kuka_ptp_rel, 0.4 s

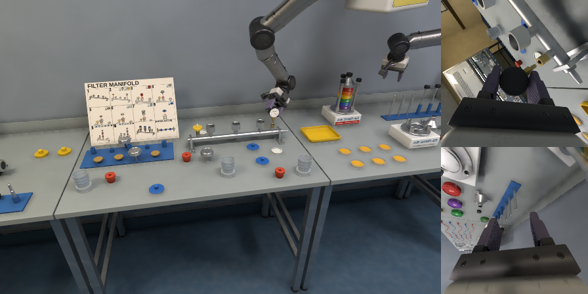R joints -57 23 -38 135 -42 -92 123, -10 -210 280, 9 -41 -91, 98 21 0, 53. L joints 48 25 -125 81 63 -98 -106, 251 307 149, -33 79 -52, -31 -61 -73, 49. Torso joints 684. Base. Camera -640 1252 732, 69 -50 -52, -59 -81 -1

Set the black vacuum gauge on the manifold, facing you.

L: PTP_REL {A1 -0.40, A2 -0.22, A3 0.03, A4 -0.77, A5 -0.08, A6 0.31, A7 -0.07}
L: GRIP(38.8)
